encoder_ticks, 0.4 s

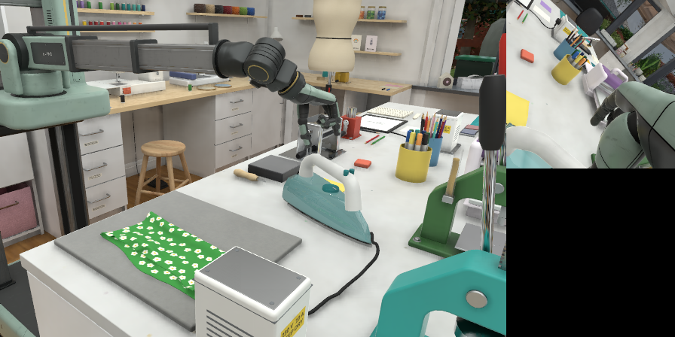R joints -5 93 223 218 42 -62 -73, 972 196 202, 26 12 -96, 41 89 22, 46, tips 15 6 125, 16 89 126, 6 44 81, -10 39 69. Torso joints 627. Camera 1362 -622 450, -55 76 -35, 80 59 3
1996,3101,223,218,2527,1347,1213,46,15,6,125,16,89,126,6,44,81,-10,39,69,627

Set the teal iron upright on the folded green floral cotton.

1996,3101,223,218,2527,1347,1213,96,15,-13,123,21,106,124,4,103,125,-12,102,122,627
